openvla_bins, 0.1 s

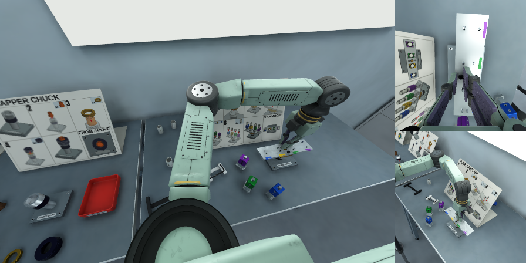R 377 50 563, 0 67 74, 26 72 -65, 12. Base. Head -12 48. Camera 546, 0 -67 -74

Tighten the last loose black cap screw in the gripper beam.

128 128 128 128 103 99 26 128 128 128 128 128
